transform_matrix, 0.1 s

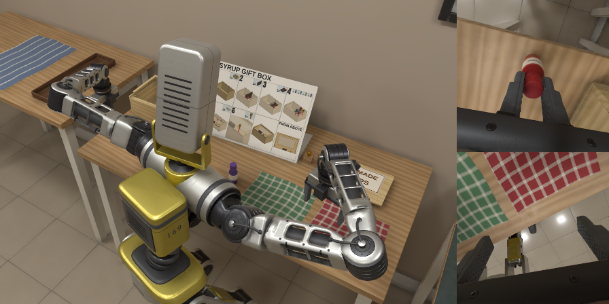R 320 -278 191, 0 0 -100, 0 -100 0, 110. L 162 673 79, 0 0 -100, 96 28 0, 22. Base. Camera -434 -689 1150, 50 54 -67, 73 -68 0
right matrix: 1.000 -0.001 0.002 0.320 -0.001 -1.000 -0.002 -0.278 0.002 0.002 -1.000 0.191; gripper: 0.110
left matrix: -0.285 0.959 0.004 0.162 0.959 0.285 -0.002 0.673 -0.003 0.003 -1.000 0.079; gripper: 0.022
base: 0.000 0.000 0.000

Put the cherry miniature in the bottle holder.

left matrix: -0.284 0.959 0.003 0.164 0.959 0.284 -0.001 0.673 -0.002 0.002 -1.000 0.118; gripper: 0.000
